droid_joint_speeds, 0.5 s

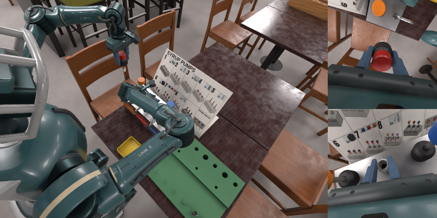R joints 94 10 -107 101 -133 86 -71, 520 -2 148, 69 -13 -71, -18 -98 0, 24. L joints 111 39 -93 91 -73 100 148, 480 183 304, 0 0 -100, -100 -10 0, 44. Torso joints 339. Base. Camera 122 -376 850, 45 35 -82, 69 -72 7

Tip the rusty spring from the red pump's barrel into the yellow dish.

[0.28, 0.05, 0.24, 0.04, 0.32, 0.14, -0.20, 0.86, 0.00, 0.00, 0.00, 0.00, 0.00, 0.00, 0.00, 0.69, 0.000, 0.000, 0.000, 0.000]
